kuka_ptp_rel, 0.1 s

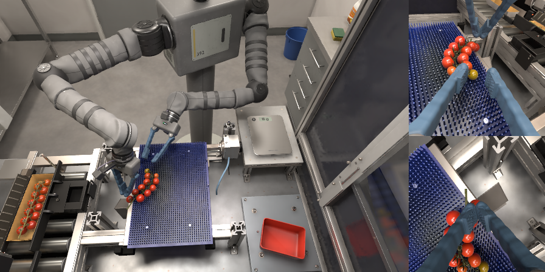R joints 97 85 -102 114 -141 98 55, 458 -533 214, 21 -26 -94, -80 -60 -1, 0. L joints 55 -17 -95 92 16 -70 -93, 371 -408 215, 53 -77 -36, -82 -57 0, 28. Camera 890 -452 1033, -51 27 -82, 47 88 0

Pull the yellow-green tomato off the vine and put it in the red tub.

R: PTP_REL {A1 -0.36, A2 0.55, A3 0.06, A4 0.67, A5 0.44, A6 0.16, A7 0.74}
L: PTP_REL {A1 -0.01, A2 0.54, A3 0.49, A4 2.02, A5 0.93, A6 -1.80, A7 -0.02}
